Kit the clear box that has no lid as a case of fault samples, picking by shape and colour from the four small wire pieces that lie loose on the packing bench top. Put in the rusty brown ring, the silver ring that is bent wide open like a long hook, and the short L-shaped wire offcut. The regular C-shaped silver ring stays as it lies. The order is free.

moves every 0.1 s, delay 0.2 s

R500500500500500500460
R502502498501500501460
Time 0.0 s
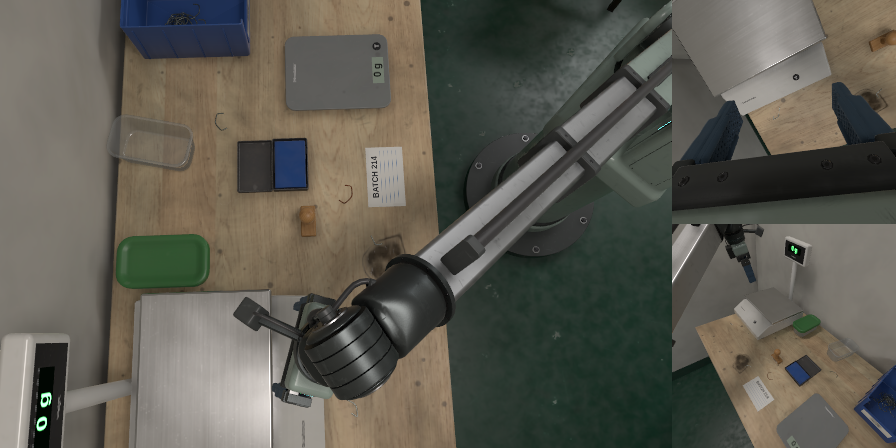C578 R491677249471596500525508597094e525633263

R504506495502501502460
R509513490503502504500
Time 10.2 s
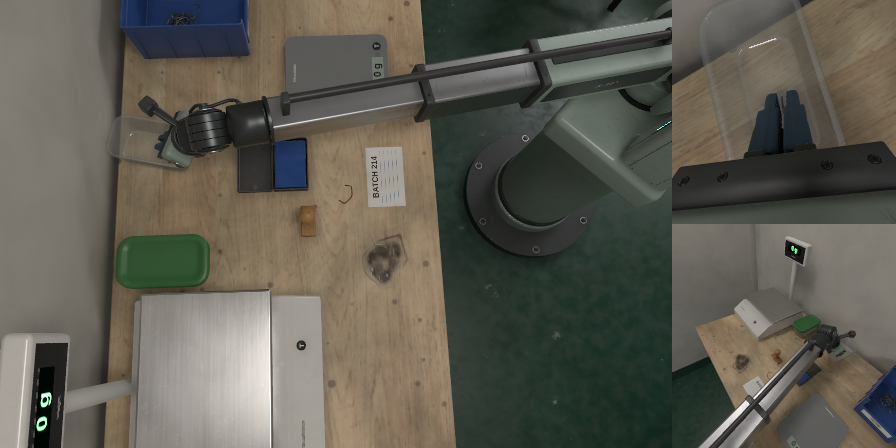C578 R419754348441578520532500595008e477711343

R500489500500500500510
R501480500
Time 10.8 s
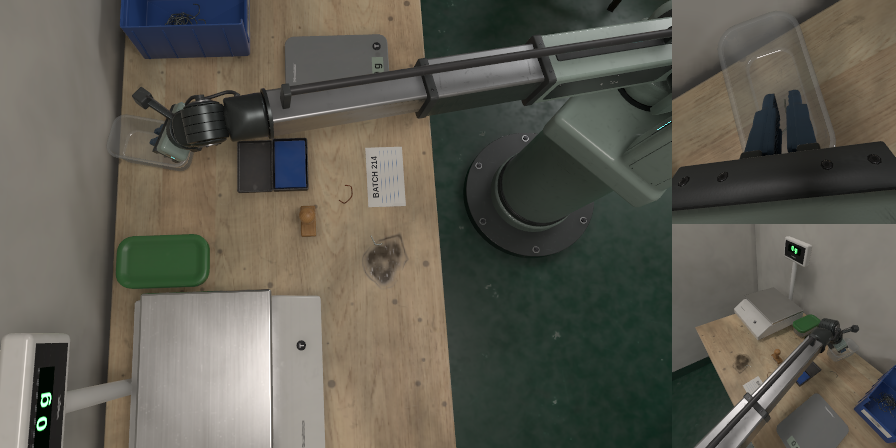C578 R420742348441578520532500595018e478701342

R533471485502500506500
R541478483503500507500
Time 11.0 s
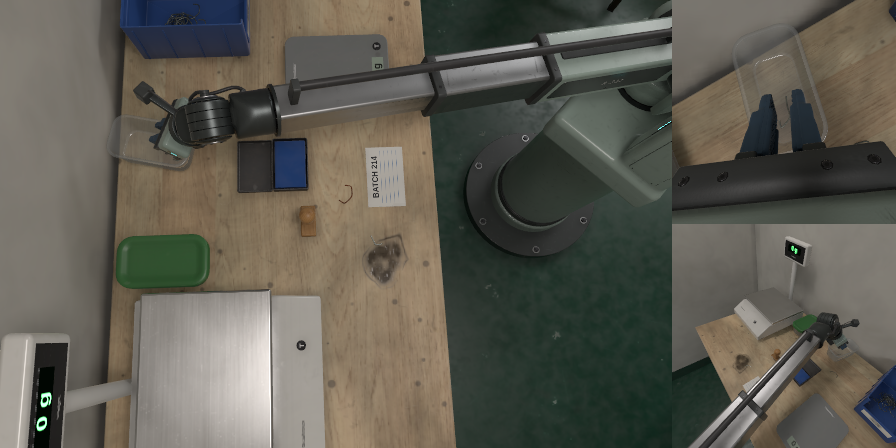C578 R425734346439576521532500595018e484695340

R546484482503499507500
R548489481502499507500
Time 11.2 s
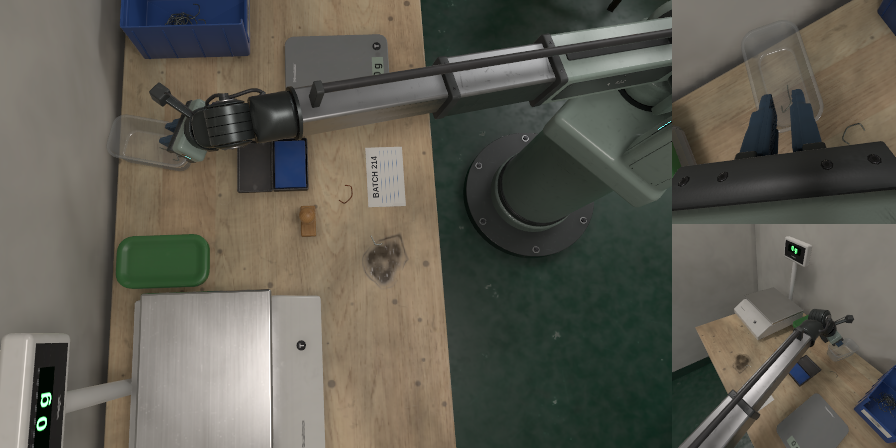C578 R434729342435572523532499595018e495693336

R550492482502499507500
R550496484502499507500
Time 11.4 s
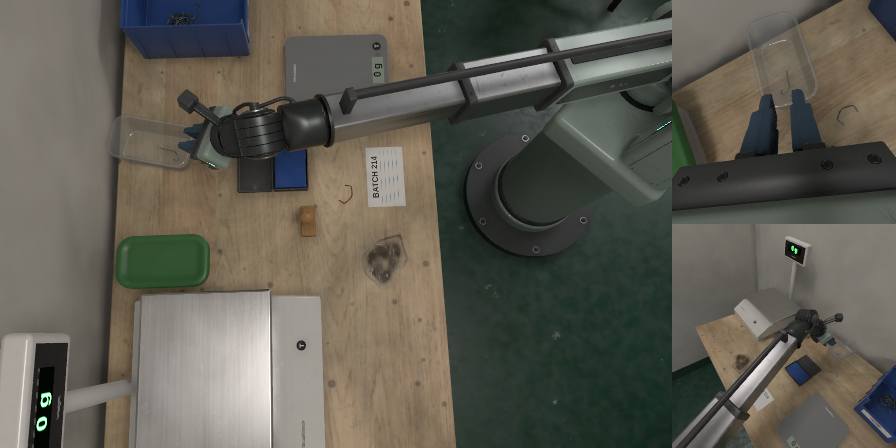C578 R444726338431568523531499595018e507693333

R551498484502499506500
R551500486501498504500
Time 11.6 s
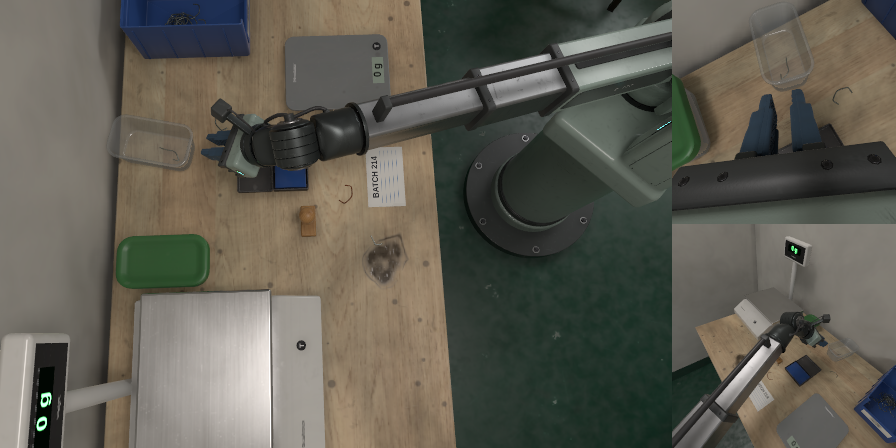C578 R455725335427564524530500595018e520694330

R552502486501497503500
R553505488500497501500
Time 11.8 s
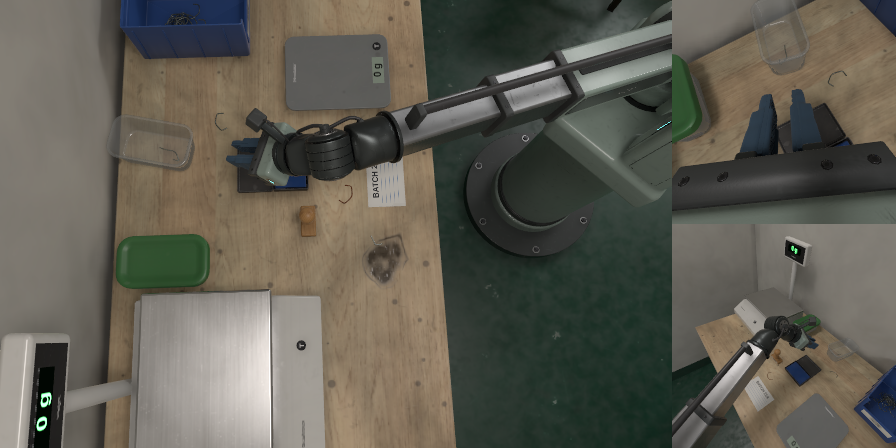C578 R466725331425561523529500596018e532696327

R552507489500497500500
R553509490500496500500
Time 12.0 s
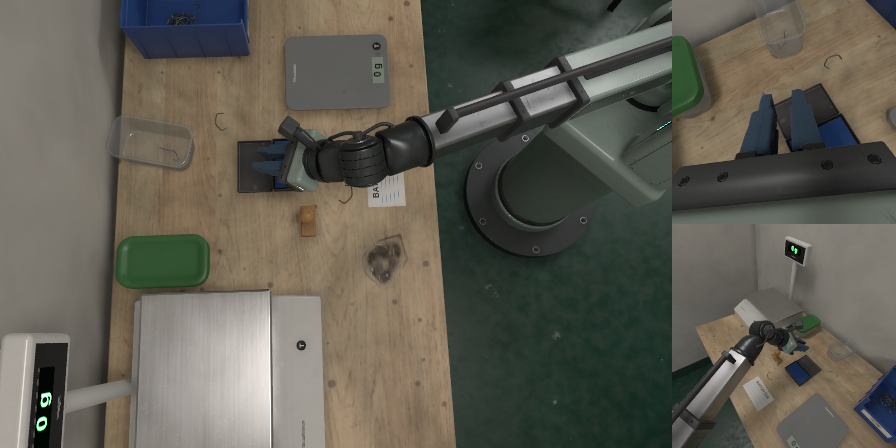C578 R477726329423560522527500596018e544697327

R553512491500496500500
R553516492500497499500
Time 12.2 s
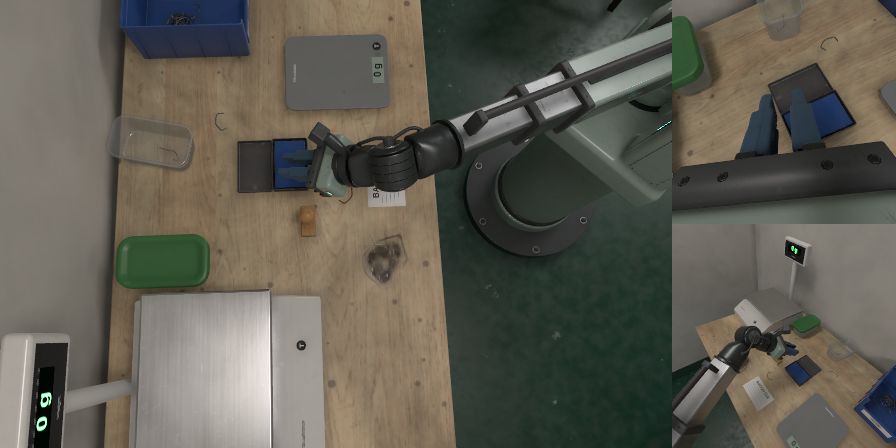C578 R489728327423560520524500597018e555699326

R551519494500497499500
R549524495500496500500
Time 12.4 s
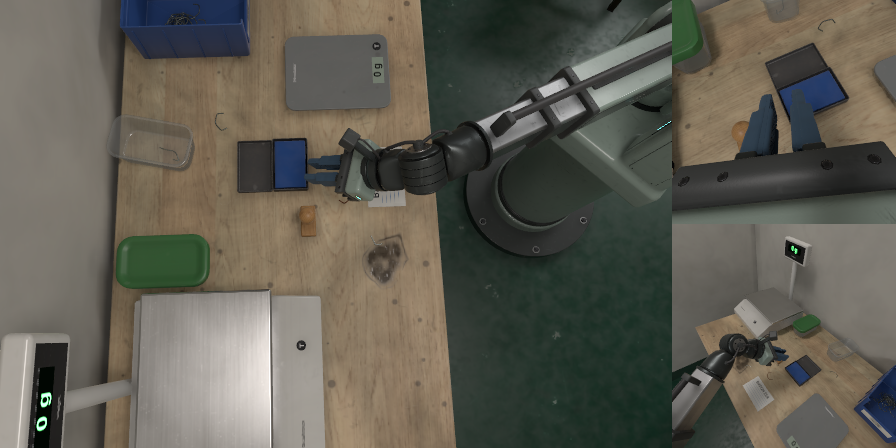C578 R500731325422560518522500598018e566702327

R546527497500497500500
R538528498500498500500
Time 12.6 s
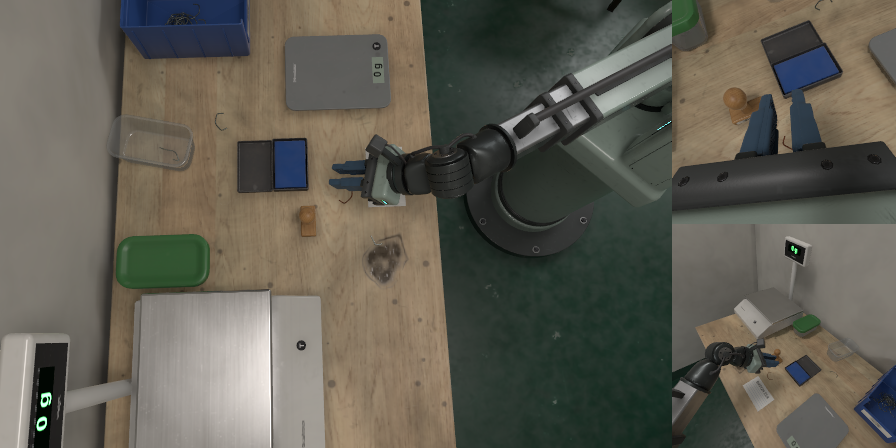C578 R511736324422560516519500598018e577707327

R529525498500498500500
R520520499500498499500
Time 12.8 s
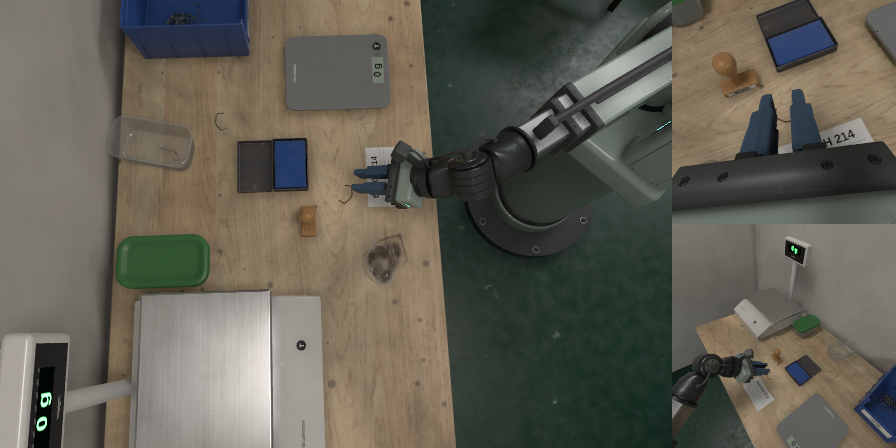C578 R519742324421560515518500598018e585712328

R512513500
R505506500
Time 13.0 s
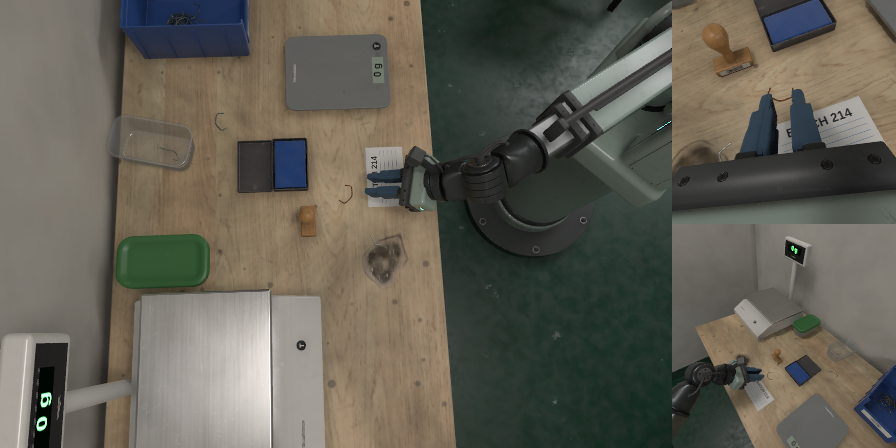C578 R524746323421560514516499599018e590716329

R502502500
hold
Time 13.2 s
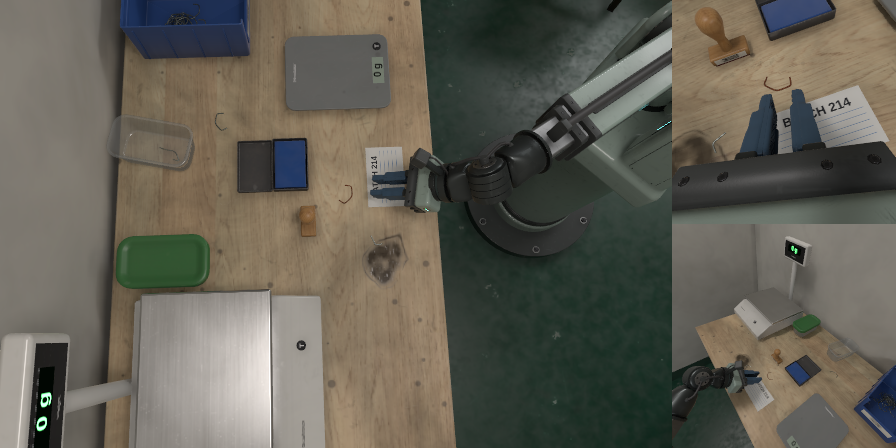C578 R525748323421561513516499599018e591717330

hold
R494502501
R488505504
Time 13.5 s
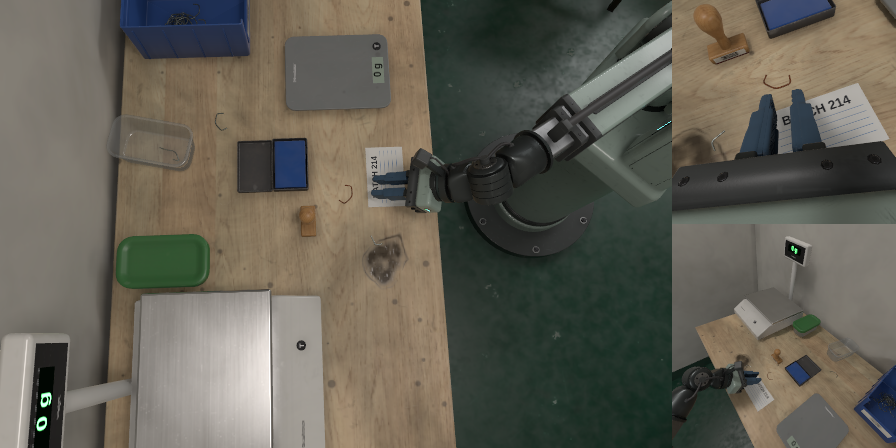C578 R526748323422561513516499599018e591717330

R479508506
R473511508
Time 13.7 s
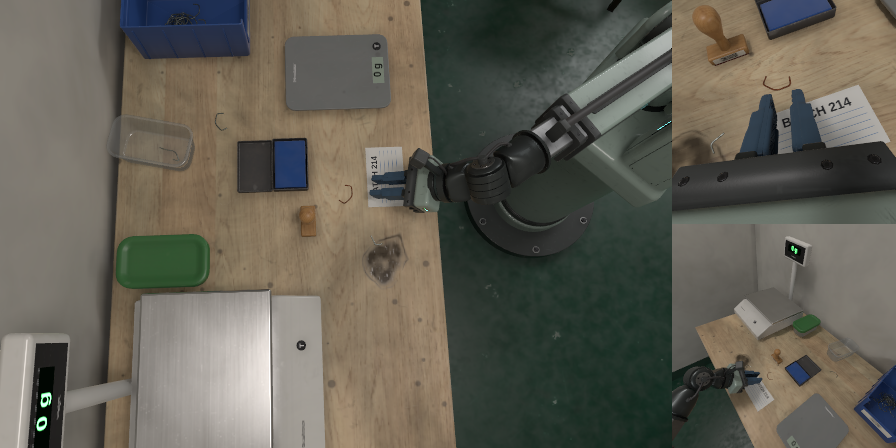C578 R523749324422561513516499599018e589718330

R471513509499500501500
R476513507
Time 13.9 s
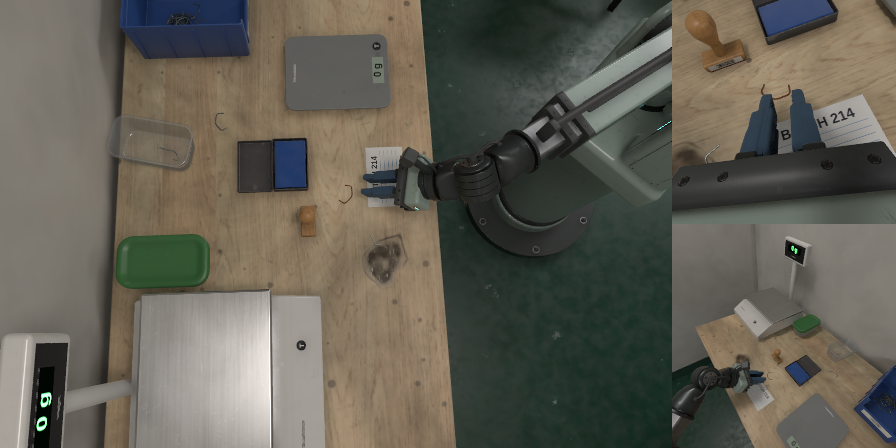C578 R517751326422561513516499599018e584720331

R484511505
R493508502
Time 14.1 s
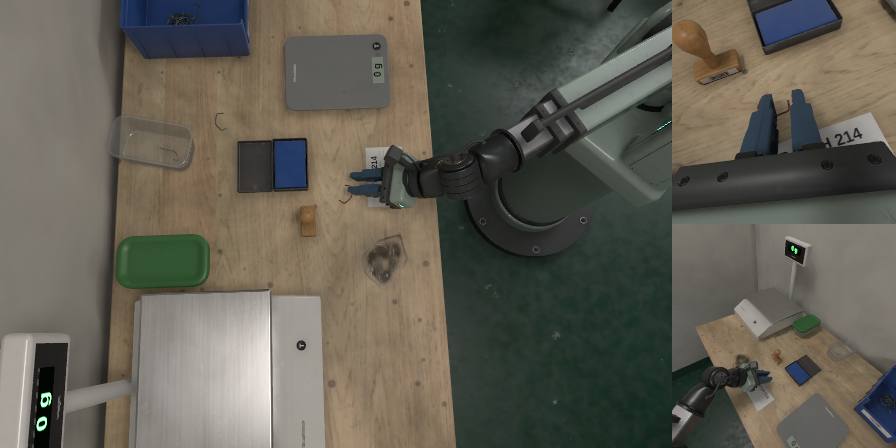C578 R512754327421560513516500599018e579722332

R498506501
R500504500
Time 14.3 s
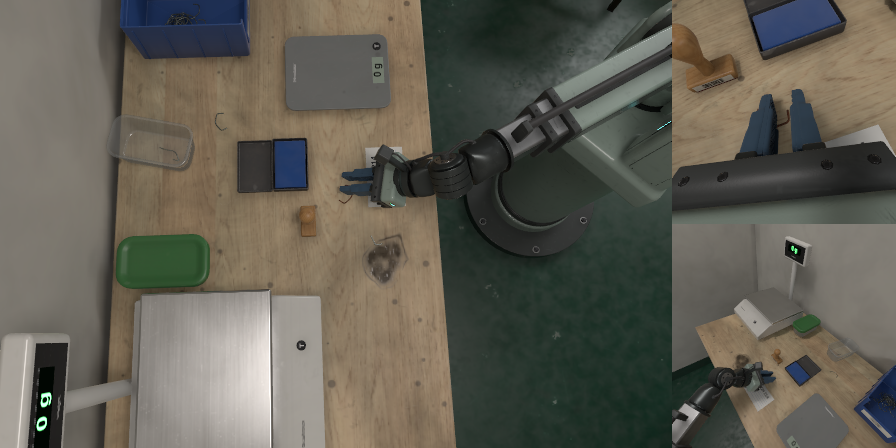C578 R510756328421560513516500599018e577724333

hold
R500502500
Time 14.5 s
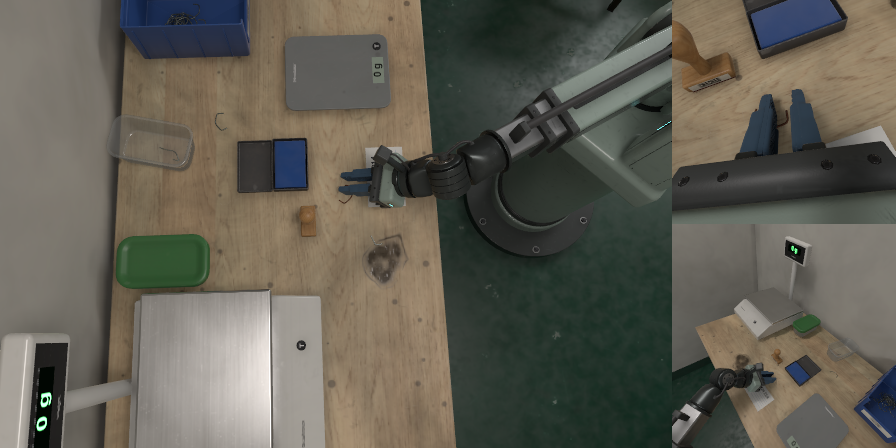C578 R510757328421560513516500599018e577724333

R500502500500500499482
hold
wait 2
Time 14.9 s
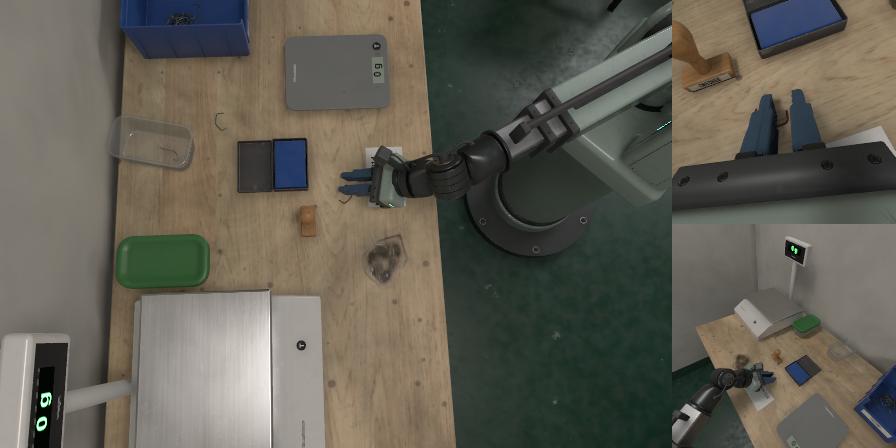C578 R510757328421560513516500599018e577724333

hold
hold
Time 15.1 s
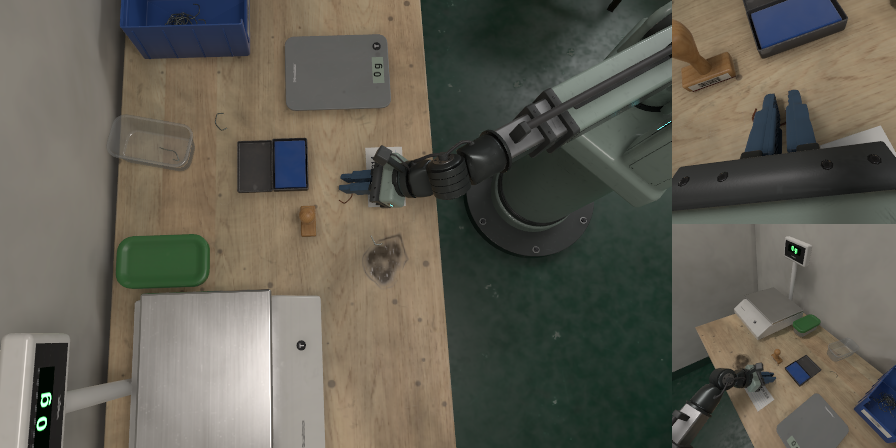C578 R510757328421560513516500599003e577724333

hold
hold
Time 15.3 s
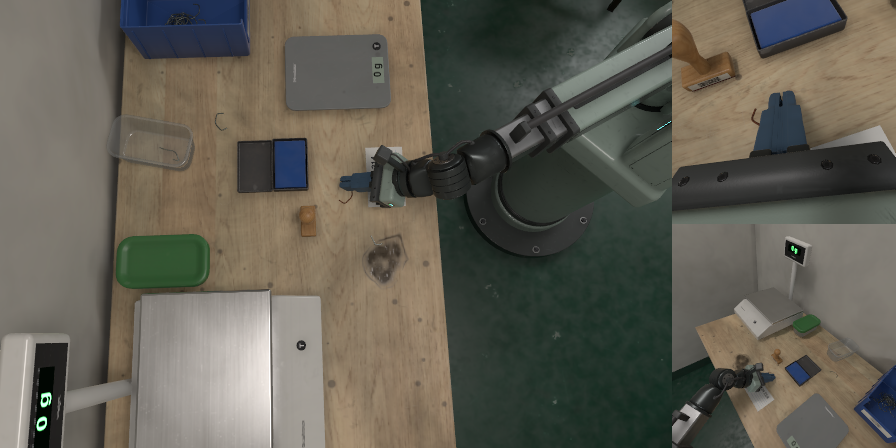C578 R510757328421560513516500599001e577724333

R498497500
R495490500
R490479500
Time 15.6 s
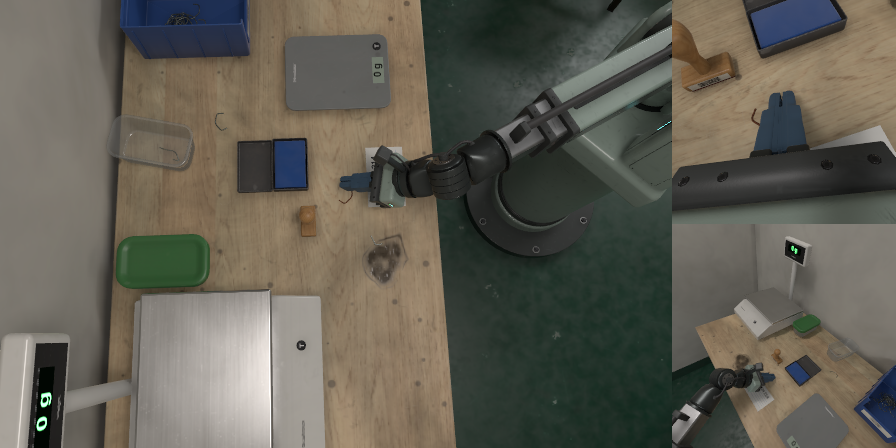C578 R510756328421560513516500599001e577724333

R484471500500501500500
R475465501
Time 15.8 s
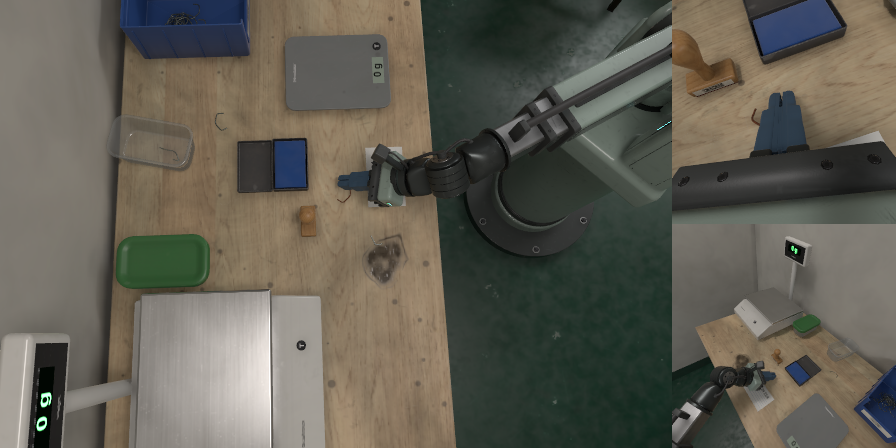C578 R508752328421560513516500599001e575720332

R468465502500502500500
R460466503500503500500
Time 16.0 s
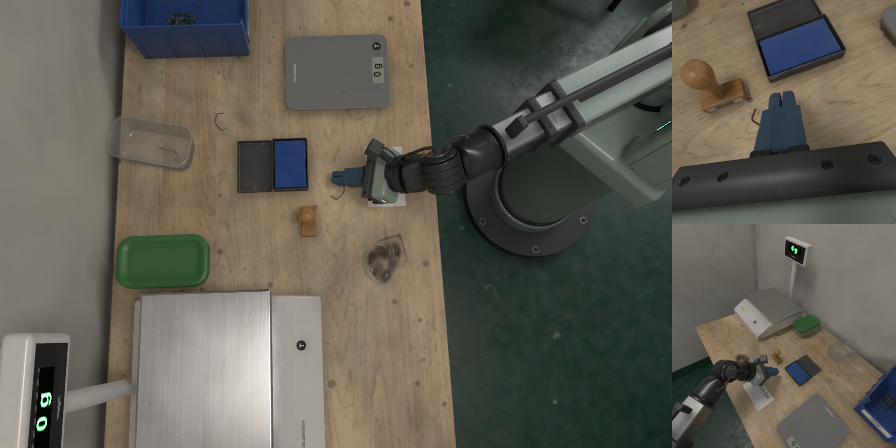C578 R503745328422561513517500599001e570714332

R456471504500503500500
R453477506500502501500
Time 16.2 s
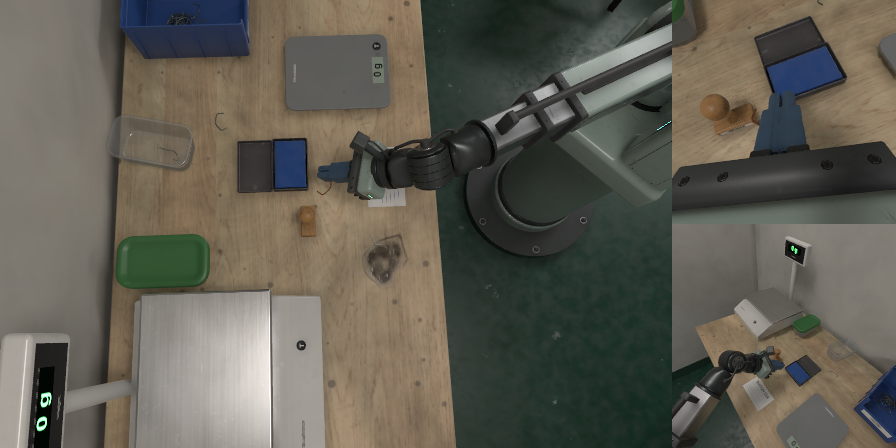C578 R495737329422561515519500598001e562707331

R451481507500503501500
R449485508500503500500
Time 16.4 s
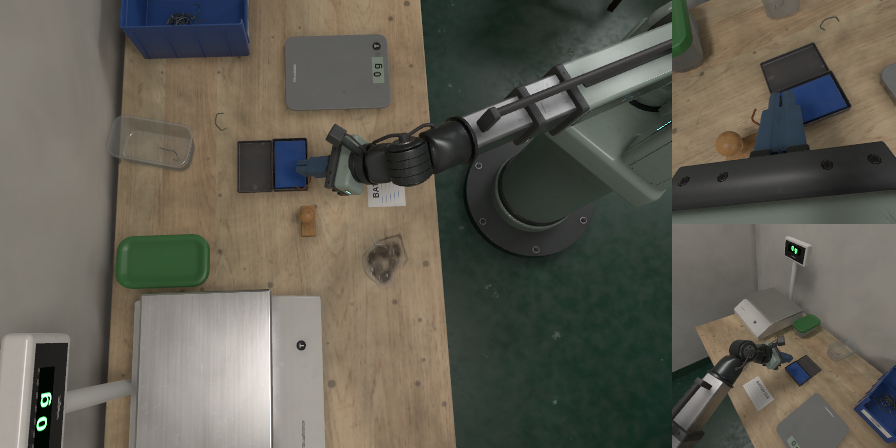C578 R485732330422561516521500598001e552703331

R450488508500503500500
R448491510500503500500
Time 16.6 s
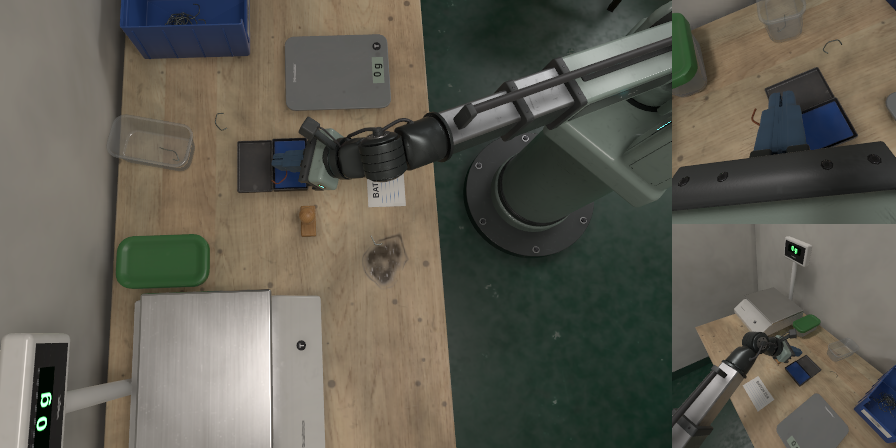C578 R474729331423561518523500597001e541700330

R448494511500503500500
R449497513500503498500
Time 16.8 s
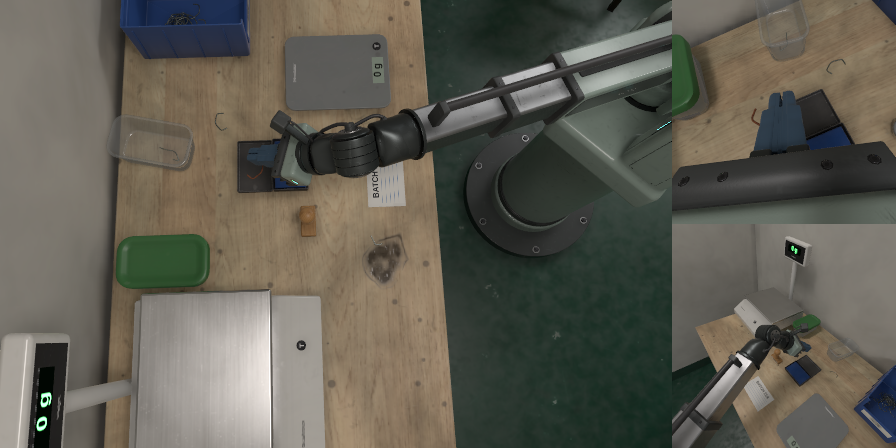C578 R463727333423561520525500597001e530697331

R449499513499502496500
R448501514498502495500
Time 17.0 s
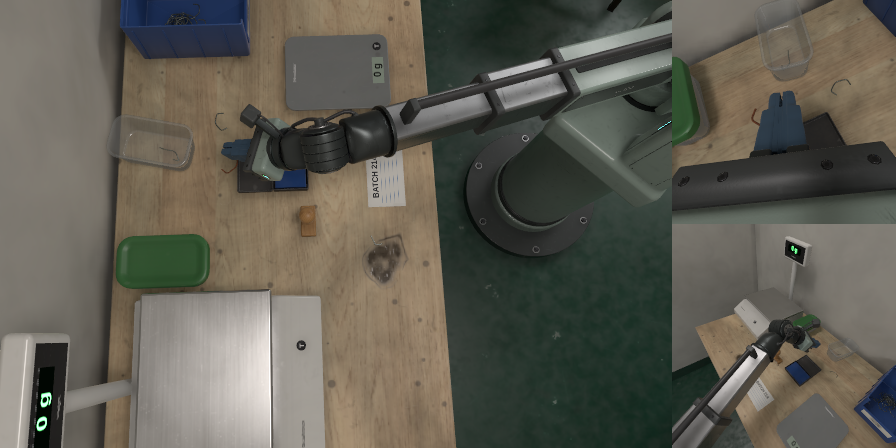C578 R452726336424562521527500596001e519696332

R451503514498502494500
R449506516498502493500
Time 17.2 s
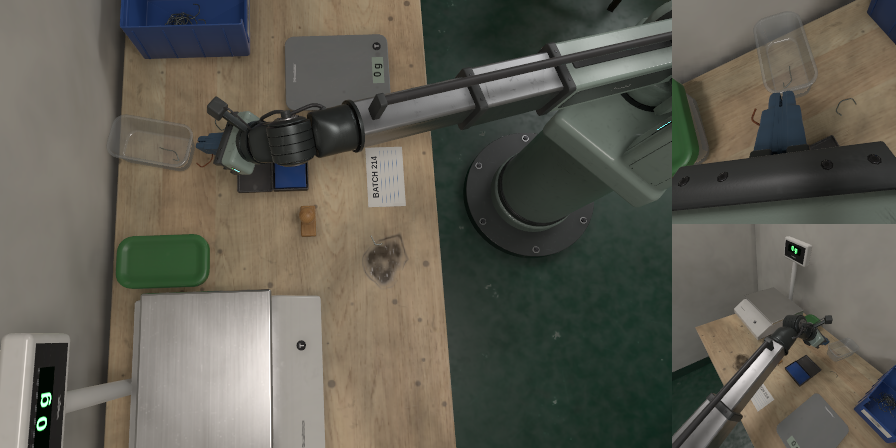C578 R441726339427565521528500596001e506694334

R452508516498501493500
R453511517498501493500
